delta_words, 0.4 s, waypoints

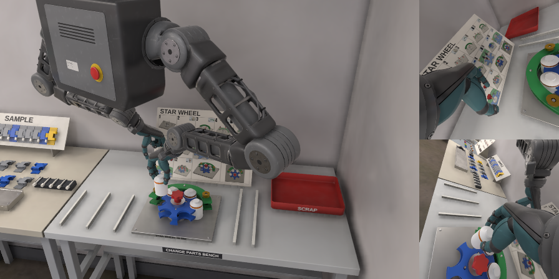R -172 706 1028, 0 100 0, -73 0 68, 38, tips 16 20 124, 24 72 125, 6 72 126, -10 43 56. L -216 719 1215, 0 100 0, -84 0 -54, 34, tips 15 -13 125, 15 -81 126, 6 -44 74, -10 -40 66. Base. Camera 860, 0 48 88, 100 0 0

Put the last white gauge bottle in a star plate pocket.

R left 10 down 30 away 4 ccw 5 close 14t500517497i499491498m501491498r500500500 L up 1 near 1 tipaway 0 open 1t500500500i500500500m500500500r500500500 B500500500
